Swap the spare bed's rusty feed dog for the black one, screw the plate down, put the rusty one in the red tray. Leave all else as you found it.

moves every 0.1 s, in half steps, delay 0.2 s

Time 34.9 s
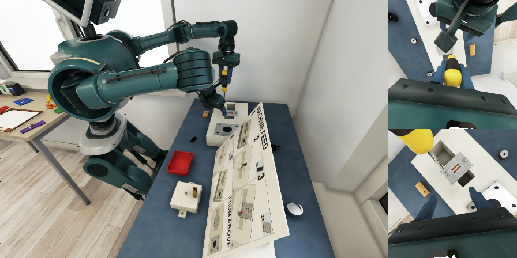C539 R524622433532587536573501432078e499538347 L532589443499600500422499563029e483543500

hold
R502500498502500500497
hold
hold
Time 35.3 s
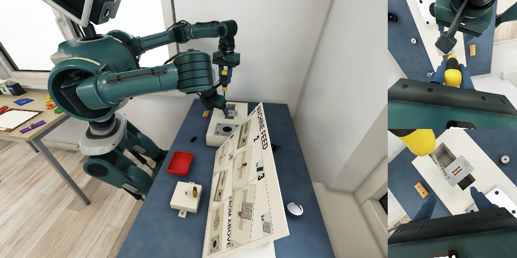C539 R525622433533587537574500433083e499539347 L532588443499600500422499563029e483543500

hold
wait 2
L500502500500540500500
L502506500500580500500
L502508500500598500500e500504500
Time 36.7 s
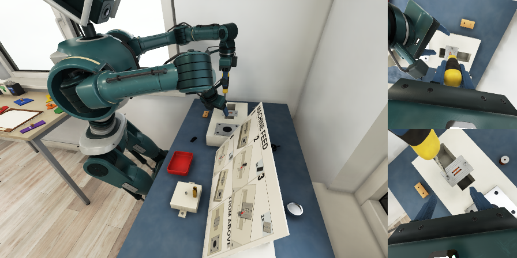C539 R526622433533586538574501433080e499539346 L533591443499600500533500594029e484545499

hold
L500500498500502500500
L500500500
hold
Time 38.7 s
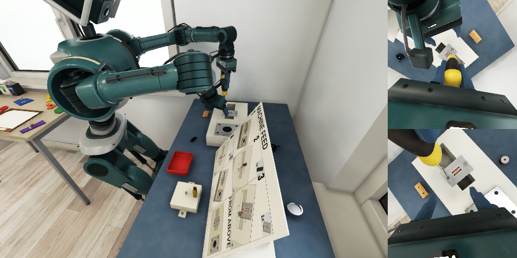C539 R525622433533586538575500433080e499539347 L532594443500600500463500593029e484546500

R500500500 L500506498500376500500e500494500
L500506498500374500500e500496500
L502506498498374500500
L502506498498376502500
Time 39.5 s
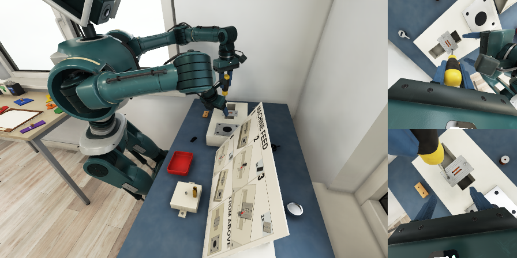C539 R525622433533586538575500433080e499539346 L533594443500600500417500444029e484545499

L502506498498376500500
L502506498498376500500
L502506500498376500500e498498502
L502506500498376500500e498494502
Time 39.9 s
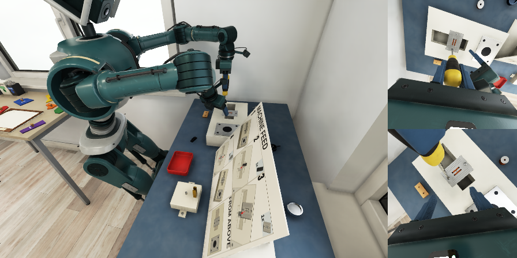C539 R525622433533586538575500433080e499539347 L533594443501600501491501400029e484544499

L500506500498374500500e498496502
L500506498498374498500e498498502
L500504498498384498500e498498504
L502496498498426500500
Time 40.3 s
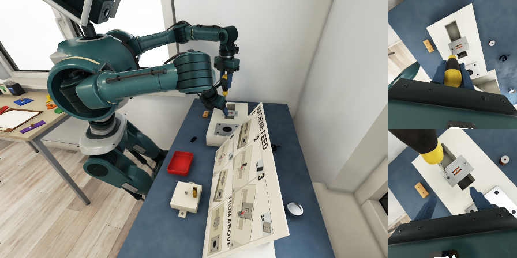C539 R525622433533586538575500433080e499539347 L533594443500600501572501430029e484543499

L502488498498478500500
L500486498498544498500
L500490498498594498500
L500498500500618500500e500502500
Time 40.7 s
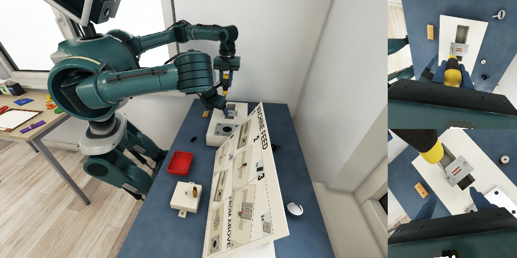C539 R526622433533586538574501433080e499539346 L533592443500600500593500463029e484542499

L500500498500622500500e502500498
L500498498500624500500e500500498
L498500498500624500500e502504498
L500500500500624500500e502506498
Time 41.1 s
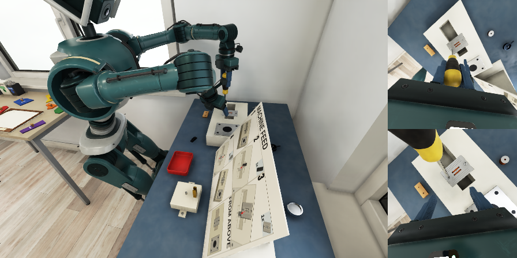C539 R526622433533586538575501433080e499539347 L533592443501600499535499406029e484542499

L500498500500624500500e502504498
L498500500502624500500e500506500
L498500500502626500500e500504500
L498500500500626500500e500504500
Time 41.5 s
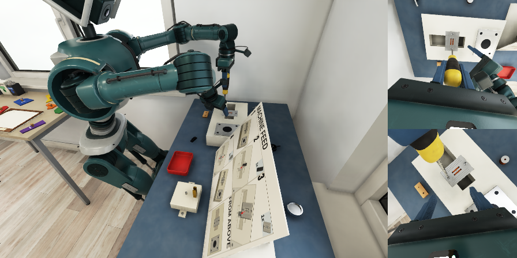C539 R525622433533586538575501433080e499539346 L533592443500600499450499413029e484544499

L498500500500624500500e500504500
L498500500500624500500e500502500
L498498502500624500500e500502502
L500500502500624500500e500502502
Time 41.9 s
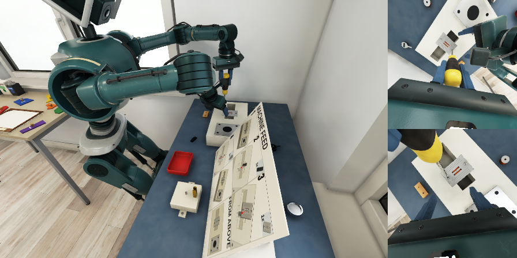C539 R525622433533586538575501433080e499539346 L533592442500600500401500485029e484544499

L500500502500624500500e500506502
L500502502500624500500e500504500
L500500502500624500500e498502502
L500498502500624500500e498502502
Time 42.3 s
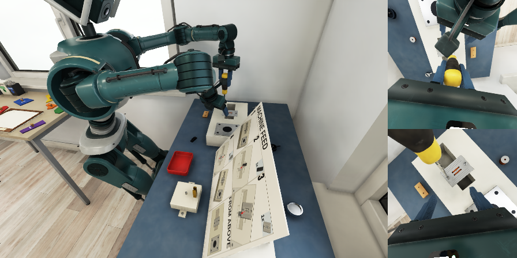C539 R526622433533586538575501433080e499539347 L532592442499600500426499567029e484545499

L500496502500624500500e500500500
L500500502500626500500e500502502
L502500502500618500500e500504502
L502500500500576500500
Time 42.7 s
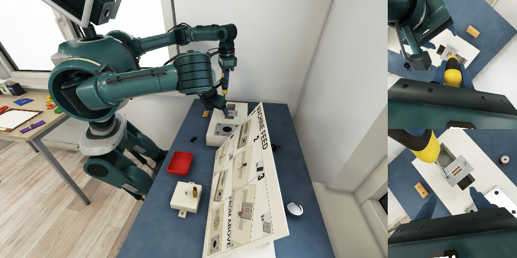C539 R525622433533586538575501433080e499539346 L532592443499600501505499600029e484546499

L500502500500530500500
hold
hold
L500508498
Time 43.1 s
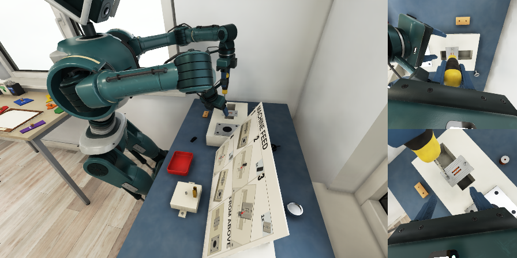C539 R526622433533586538575501433080e499539347 L532592443500600501548499588029e484546499

L500518498500492500500
L498516498500452500500
L498508498500406500500e498500502
L498506498500380500500e498498502
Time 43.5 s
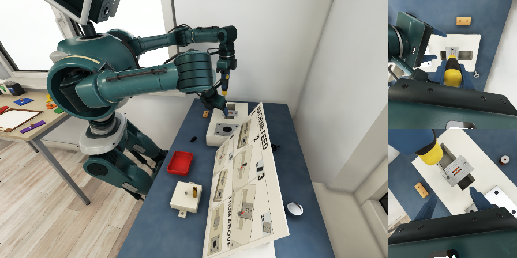C539 R525622433533586538575501433080e499539347 L532594443500600501543499590029e484547500

L500506498498374500500e500498500
L500506498498374500500
L500506498498374500500
L500506498498374500500e500498500
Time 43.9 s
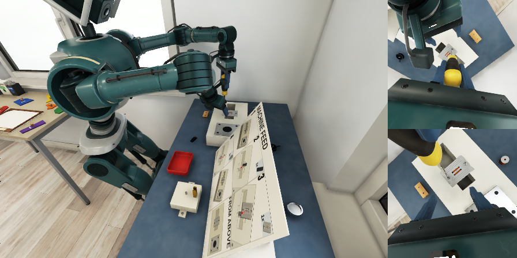C539 R525622433533586538575500433080e499539347 L532594443500600501463500593029e484546500

L500506496498374500500
L500506496498374500500
L502506496498376500500
L502506498498376500500e500500500
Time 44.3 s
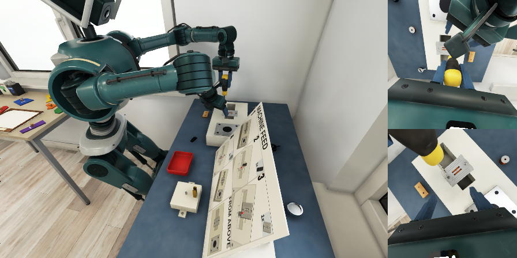C539 R525622433533586538575500433080e499540346 L532593443500600500404500529029e484546499

L502506498498374500500e500496500
L502506498498374500500e500498500
L502506498498374500500e500500500
L502506498498374500500e500500500
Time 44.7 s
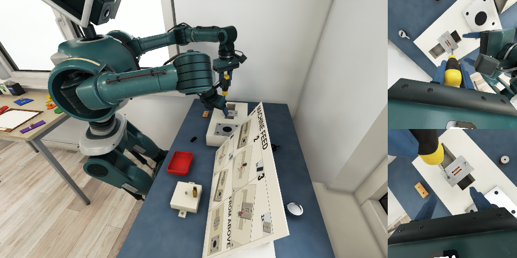C539 R525622433533586538575500433080e499539346 L533593443500600501417501445029e484545499

L502506498498374498500e498500504
L502506498498374498500e498500504
L502506498498374498500e498500504
L502506500496374498500e499500506
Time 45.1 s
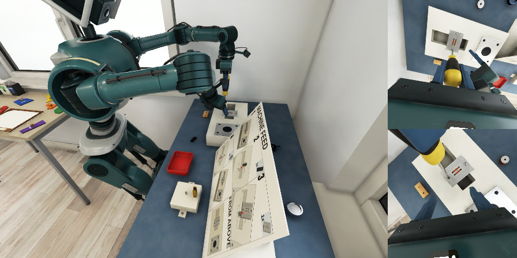C539 R525622433533586538575500433080e499539346 L533593443500600501490501400029e484545499

L502506500498374498500e497500506
L502506500498376498500e498500504
L502504498498384498500e498502504
L500496500498424498500e498496504
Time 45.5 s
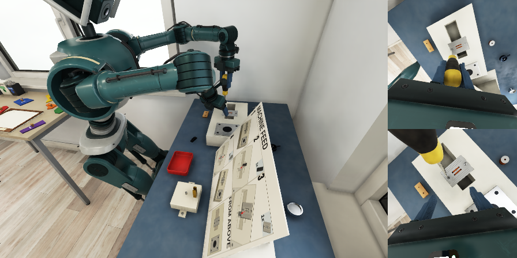C539 R525622433533586538575500433080e499539347 L533593443500600501571501430029e484544499

L500486500498476498500
L502484498498542498500
L500492498498594498500
L500500498500620500500e502504498
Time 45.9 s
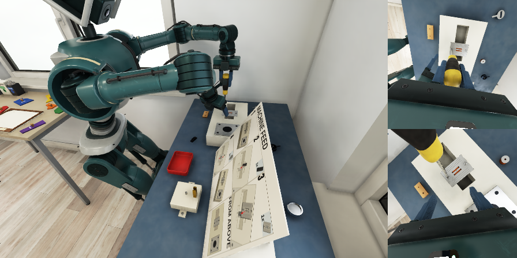C539 R526622433533586538575501433080e499539346 L533592443500600500593500463029e484543499

L500502500502624500500e502500498
L500500498502624500500e502500496
L498500498500624500500e502504498
L498500500500624502500e500506500
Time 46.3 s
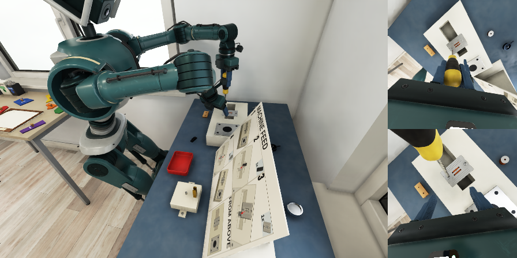C539 R526622433533586538574501433080e499539346 L533591443501600500535500406029e484543499

L500498500500624500500e500502500
L498500498500624500500e500504500
L498500498500624500500e500504500
L498500500500624500500e500502500
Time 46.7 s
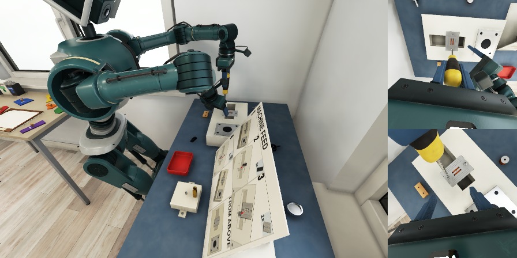C539 R525622433533586538575501433080e499539346 L533592443500600499450500414029e484544499

L498500500500624500500e500502500
L498498500500624500500e500502500
L498498500500624500500e500502500
L500500502500624500500e500504500
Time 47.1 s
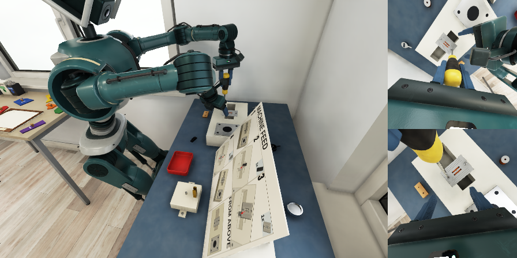C539 R525622433533586538575501433080e499539346 L533591442500600499401499484029e484545499

L500500502500624498500e500502502
L500500502500624498500e500502502
L500500502500626500500e500502500
L500500502500626500500e500502500
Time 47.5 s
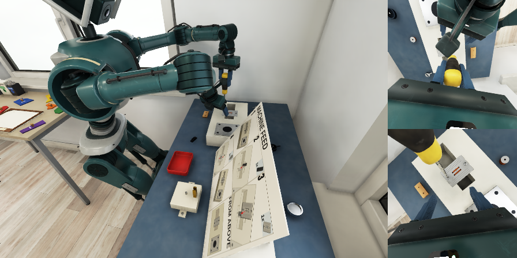C539 R526622433533586538575501433080e499539346 L532592442500600500425500567029e484546499

L502500502500624500500e500502500
L502498502500624500500e500502500
L502498502500616500500e500502500
L500500500500576500500e500500500
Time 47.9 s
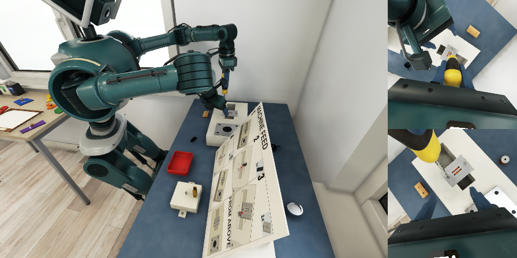C539 R525622433533586538575500433080e499539346 L532592443499600500505500600029e484546499

L500500500500530500500
hold
hold
L500510500500500500500
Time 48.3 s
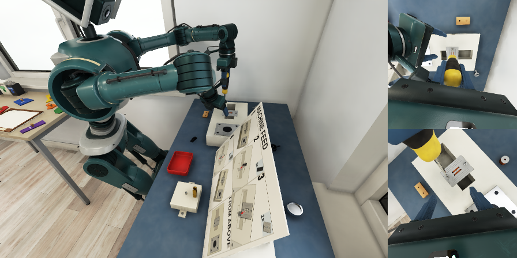C539 R525622433533586538575500433080e499539346 L532591443500600501548500588029e484546499

L498516500500492500500
L498514500500452500500
L498504500500406500500
L498502500500380500500e500498500
L498502500500376500500e500496500
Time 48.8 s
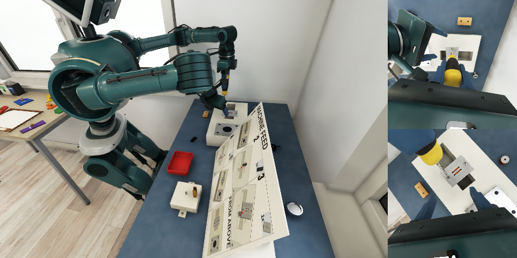C539 R525622433533586538575500433080e499539346 L532593443500600501536500593029e484547500

L498502498500376500500e500498500
L500502498500376500500e500498500
L500502498498376502500e500498500
L500502498498374502500e500500500
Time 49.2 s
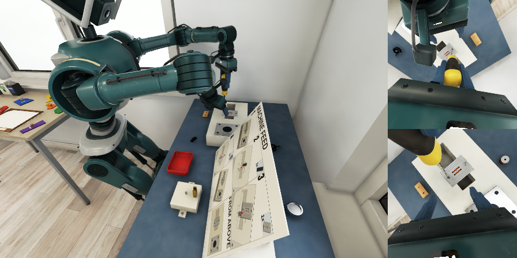C539 R525622433533586538575501433080e499539346 L532593443500600500452500588029e484547500

L500502498498376500500e502500498
L500502498498376500500e502500498
L502502498498376502500e500500498
L502502498498376502500e500496498
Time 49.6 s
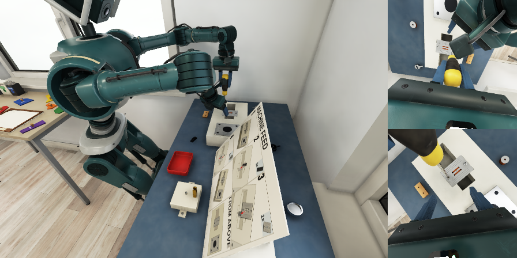C539 R526622433533586538575500433080e499539347 L533593443500600500402500519029e484546500

L500502498498376500500
L500502498498374500500
L502502498498374500500
L502502498498376500500
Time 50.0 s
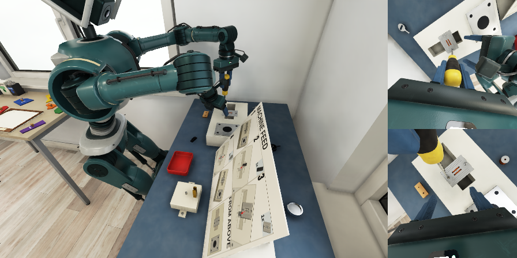C539 R525622433533586538575501433080e499539346 L533593443500600500423500436029e484546499

L502502498498376500500e500496500
L502502500498376500500e498492502
L502502500498376500500e498498504
L500502500498376498500e499500506
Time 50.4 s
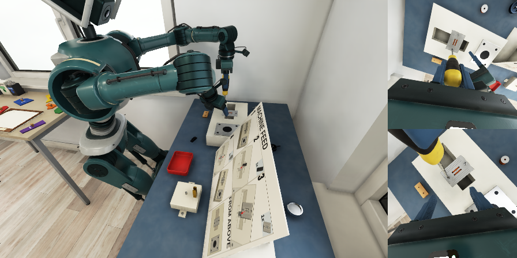C539 R525622433533586538575500433080e499539346 L533593443500600501502501400029e484546499

L500502500498374498500e498498504
L500500500498384498500e498496502
L502492500498424500500
L502484500498478500500
